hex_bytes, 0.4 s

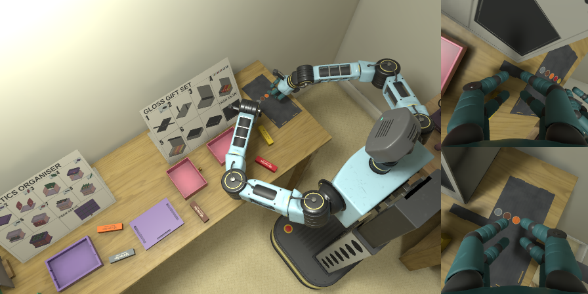R 218 1447 920, -45 87 22, 43 0 90, 18, tips 19 -16 131, 19 17 131, -19 17 131, -19 -17 131. L 109 1449 798, 10 92 37, 31 -38 87, 17, tips 19 17 131, 19 -16 131, -19 -16 131, -19 17 132. Base. Camera 1515, -1 91 41, 100 2 0

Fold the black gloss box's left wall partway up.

7FC800802800800800D848008008008008008008008008008008008008167DC7FA7D380C7B7D7A800800800800800800800800800800800800800800800
